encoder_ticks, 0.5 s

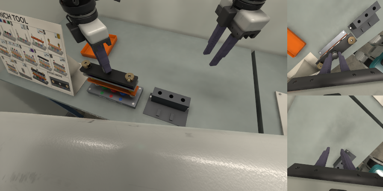R joints 126 37 -126 97 -63 75 123, 479 -210 197, 0 0 -100, -97 -24 0, 46. L joints 108 43 -99 112 -77 88 -160, 411 168 187, 0 0 -100, -74 -67 0, 26. Torso joints 408. Base. Head 5 62. Camera 134 6 508, 47 4 -88, 9 -100 0
3477,2464,612,3147,1332,2905,3452,46,3275,2537,917,3323,1172,3048,225,26,408,0,0,2048,2105,2754

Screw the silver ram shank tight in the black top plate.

3477,2464,612,3147,1332,2905,3452,46,3276,2537,915,3323,1173,3046,280,38,408,0,0,2048,2105,2754
